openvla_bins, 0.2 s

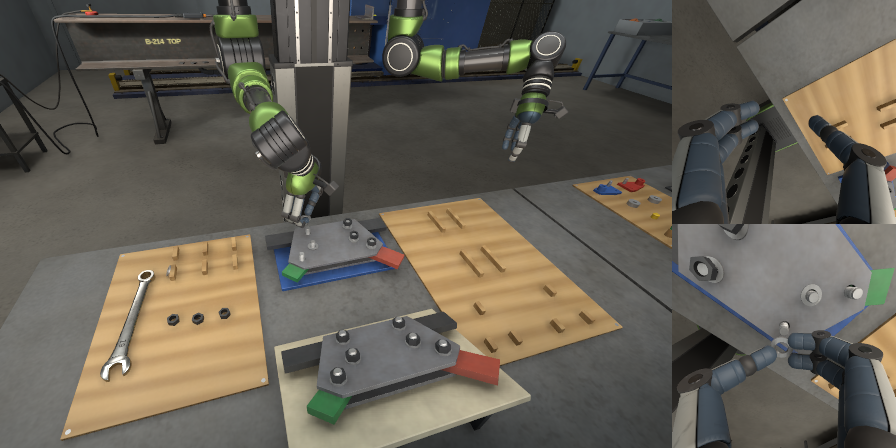R -73 -12 742, -4 78 63, -48 54 -69, 10, tips 0 -16 128, 12 12 131, -12 11 131. L 477 -199 860, -4 77 64, -31 60 -74, 55, tips 0 37 146, 12 -35 146, -12 -36 146. Base. Camera 537, 4 -77 -63

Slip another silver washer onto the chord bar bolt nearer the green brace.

131 135 129 128 128 128 0 128 128 128 128 128 128 128 128 128 128 128 128 128 128 128 112 128 128 128 128 128 128 128 128 128 128 128 128
